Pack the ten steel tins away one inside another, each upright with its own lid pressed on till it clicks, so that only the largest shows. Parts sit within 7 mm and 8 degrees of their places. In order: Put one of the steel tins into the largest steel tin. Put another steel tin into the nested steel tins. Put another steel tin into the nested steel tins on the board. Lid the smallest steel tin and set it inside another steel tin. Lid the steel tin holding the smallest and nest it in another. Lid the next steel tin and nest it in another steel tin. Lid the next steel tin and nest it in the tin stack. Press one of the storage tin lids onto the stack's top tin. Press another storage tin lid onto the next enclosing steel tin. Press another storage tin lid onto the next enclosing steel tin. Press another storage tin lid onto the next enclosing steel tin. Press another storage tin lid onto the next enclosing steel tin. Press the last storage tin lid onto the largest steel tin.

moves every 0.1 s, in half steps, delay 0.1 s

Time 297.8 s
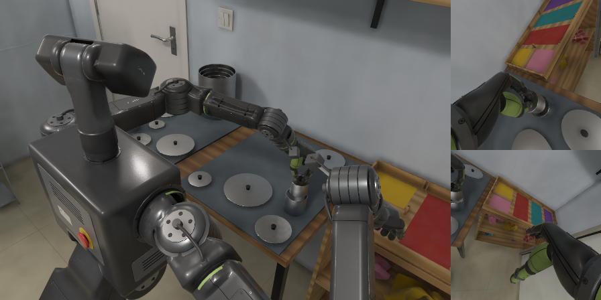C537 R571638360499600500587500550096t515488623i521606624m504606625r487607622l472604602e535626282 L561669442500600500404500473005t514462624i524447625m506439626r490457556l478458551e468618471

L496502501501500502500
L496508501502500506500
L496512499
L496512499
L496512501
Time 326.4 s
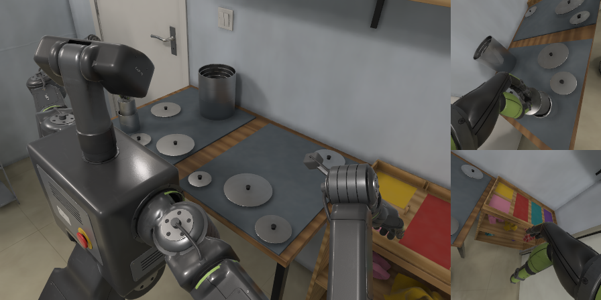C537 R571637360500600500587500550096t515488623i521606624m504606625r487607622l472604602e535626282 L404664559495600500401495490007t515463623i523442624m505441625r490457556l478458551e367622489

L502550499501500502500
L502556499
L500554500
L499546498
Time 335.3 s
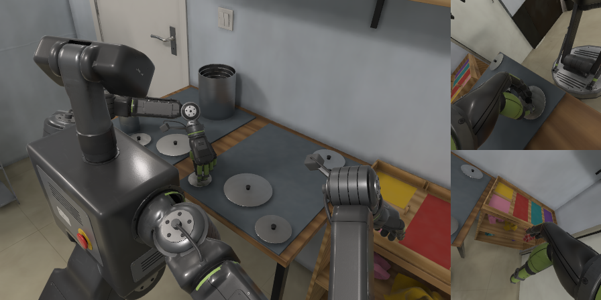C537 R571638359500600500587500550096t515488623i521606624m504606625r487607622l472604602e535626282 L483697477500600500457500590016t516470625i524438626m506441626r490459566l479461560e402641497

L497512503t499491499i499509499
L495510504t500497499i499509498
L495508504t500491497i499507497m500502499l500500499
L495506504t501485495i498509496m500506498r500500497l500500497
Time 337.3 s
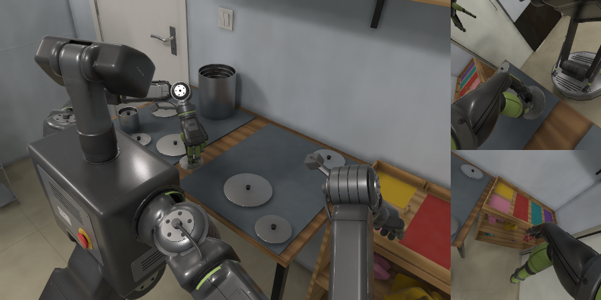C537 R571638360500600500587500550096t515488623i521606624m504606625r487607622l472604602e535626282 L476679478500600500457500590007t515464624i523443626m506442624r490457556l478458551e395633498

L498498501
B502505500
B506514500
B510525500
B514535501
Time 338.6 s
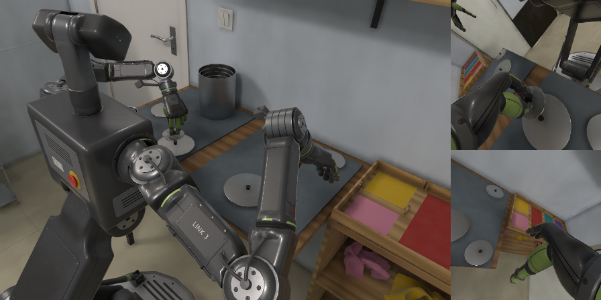C537 R549637409500600500586500551096t515488623i521606624m504606625r487607622l472604602e511626335 L453679527500600500456500590006t515464624i525444626m506442624r490457556l478458551e370633549

B522554501
B519547501
B516540501
B513531501
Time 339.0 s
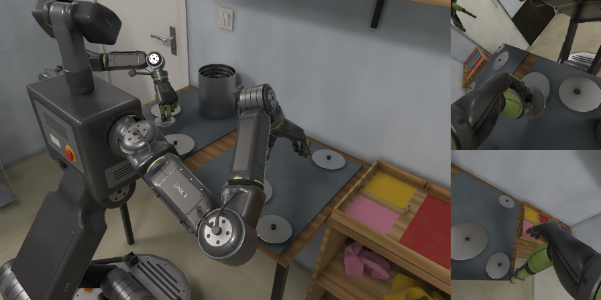C537 R538637432500600500586500551096t515488623i521606624m504606625r487607622l472604602e502626355 L442679549500600499456500590006t515464624i525444626m506442624r490457556l478458551e360633569

B509521500
B504510500
hold
hold
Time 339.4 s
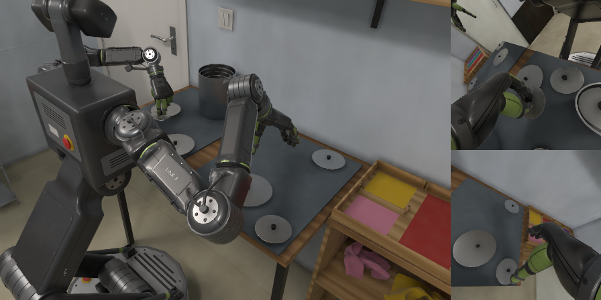C537 R535637440500600500586500551096t515488623i521606624m504606625r487607622l472604602e499626361 L439679556500600499456500590006t515464624i525444626m506442624r490457556l478458551e358633575

hold
hold
hold
hold
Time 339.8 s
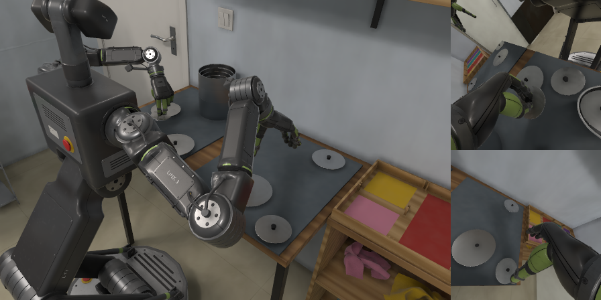C537 R535638438500600500586500551096t515488623i521606624m504606625r487607622l472604602e499626361 L439679555499600500456500590006t515464624i525444626m506442624r490457556l478458551e358633575

Lt503484494i498508497m499509495
hold
hold
L496496501
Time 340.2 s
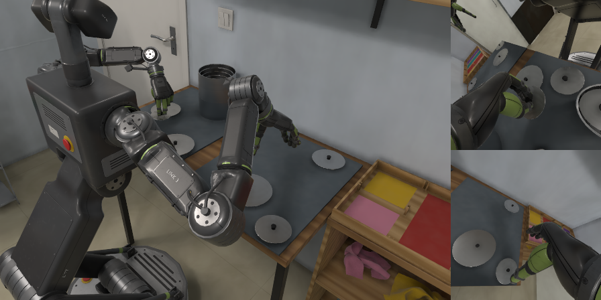C537 R535638439500600500586500551096t515488623i521606624m504606625r487607622l472604602e499626361 L439679556499600500456500590006t515464624i525444626m505443623r490457556l478458551e358633575

L484484502t502484495m500507497
L468470504
L454456506
L444448507
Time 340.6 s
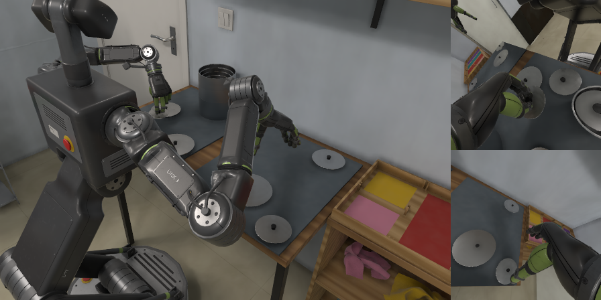C537 R535638439499600500586500551096t515488623i521606624m504606625r487607622l472604602e499626361 L435675556500600500456500590005t515464624i525444626m505443623r490457556l478458551e352630574

L436444509
L430448510
L426464511500502500500
L426484509
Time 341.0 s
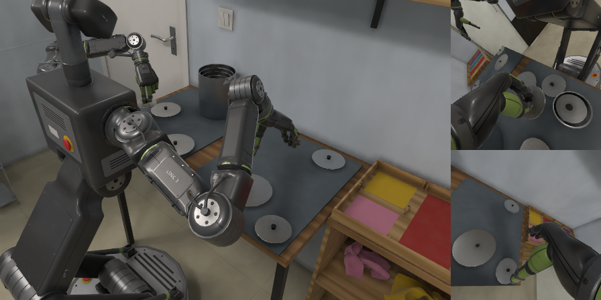C537 R535638439500600500586500551096t515488623i521606624m504606625r487607622l472604602e499626361 L423665558500600500456500590005t515464624i525443626m505443623r490457556l478458551e343627572

L435502505
L449514503
L458528505
L465538507
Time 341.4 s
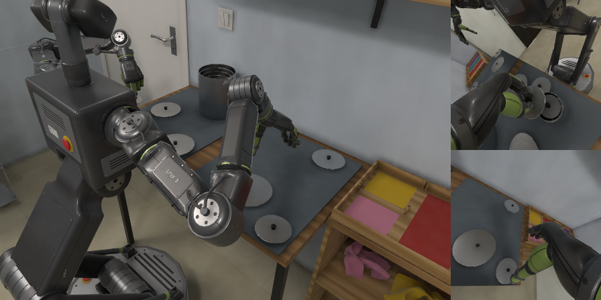C537 R535637439500600500586500551096t515488623i521606624m504606625r487607622l472604602e499626361 L409664559500600500457500590005t515464624i525443626m505443623r490457556l478458551e331625566

L477538506
L488532503t501485495i497509497
L497518503
hold
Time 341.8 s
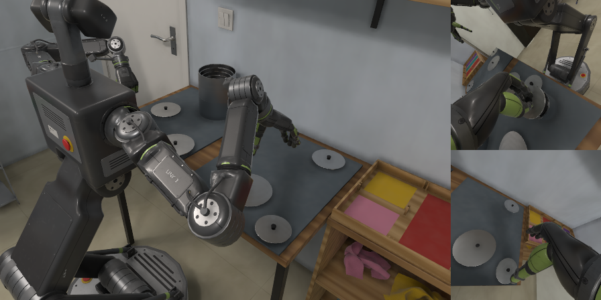C537 R535637439500600500586500551096t515488623i521606624m504606625r487607622l472604602e499626361 L404672560500600500457500590005t515464624i525443626m505443623r490457556l478458551e326625563

hold
hold
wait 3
L502500499
hold
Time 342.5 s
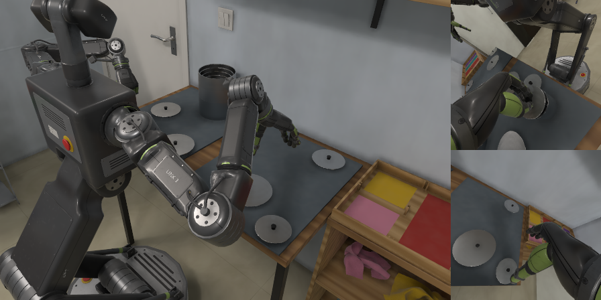C537 R535637439500600500586500551096t515488623i521606624m504606625r487607622l472604602e499626361 L404673560500600500457500590006t515464624i524443626m505443623r490457556l478458551e326626563

hold
L500498500t500485494i497510496m501506497
hold
L500500500
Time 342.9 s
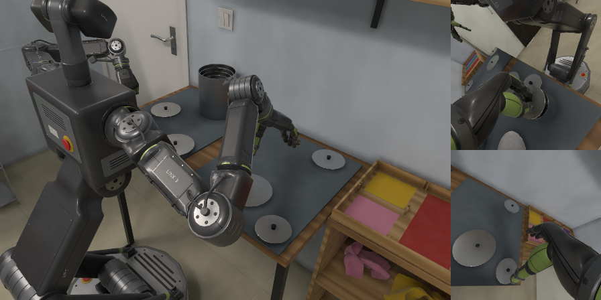C537 R535638439500600500586500551096t515488623i521606624m504606625r487607622l472604602e499626361 L404673560500600500457500590006t515464624i524443626m506443623r490457556l478458551e326626563

L498506499
L496514499
L498514501
L501510502
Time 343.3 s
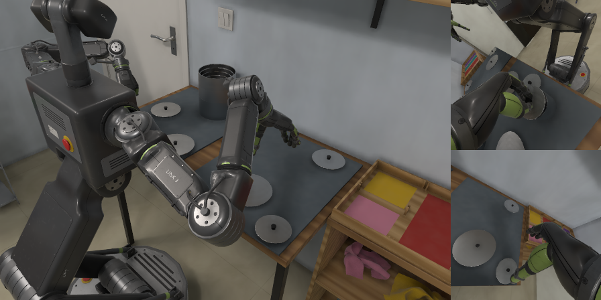C537 R535637439500600500586500551096t515488623i521606624m504606625r487607622l472604602e499626361 L404675560500600500457500590006t515465624i524444626m506443623r490457556l478458551e326626563

L501508502
L498510501
L498510501
L498508501
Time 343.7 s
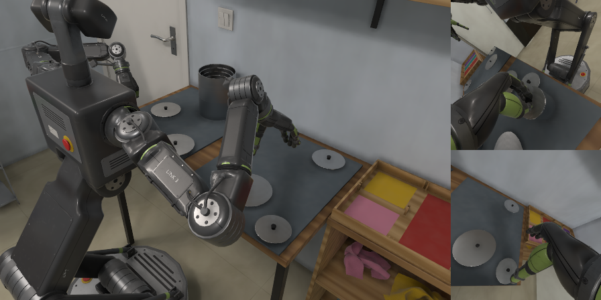C537 R535638439500600500586500551096t515488623i521606624m504606625r487607622l472604602e499626361 L404677560500600500457500590006t514465624i524444626m506443623r490457556l478458551e326626563

L500506500t501484495i498509497
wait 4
L501508502t502479492i498510496m499508497
L501512502t502478492
L501516502
